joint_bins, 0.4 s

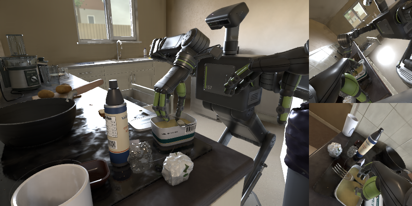R joints 110 -10 -91 65 -104 88 -97, 522 143 245, -4 4 -100, 99 -14 -4, 27, tips 15 26 124, 23 68 126, 7 68 125, -10 40 66, -21 39 59. L joints 85 55 -43 63 127 -114 -65, 452 342 316, 0 -32 -95, 12 94 -31, 96, tips 15 12 123, 21 -106 124, 4 -107 125, -13 -107 122, -28 -104 103. Torso joints 296. Camera 856 514 445, -56 -77 -31, -80 60 -2

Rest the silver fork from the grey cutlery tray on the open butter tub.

137 126 134 118 134 134 119 82 128 128 128 128 128 128 128 128 128 128 128 128 128 128 128 128 128 128 128 128 128 128 255 128 128 128 128 128 128 128 128 128 128 128 128 128 128 128 128
